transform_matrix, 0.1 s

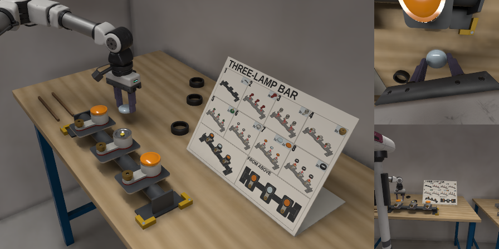R 678 -57 69, 0 -1 -100, -25 97 -1, 49. Base. Camera 179 -1072 711, 50 68 -54, 80 -59 -1
matrix: -0.968 -0.251 0.001 0.678 -0.251 0.968 -0.006 -0.057 0.001 -0.006 -1.000 0.069; gripper: 0.049
base: 0.000 0.000 0.000

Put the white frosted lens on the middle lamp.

matrix: -0.968 -0.252 -0.001 0.659 -0.252 0.968 -0.006 -0.088 0.002 -0.005 -1.000 0.091; gripper: 0.039
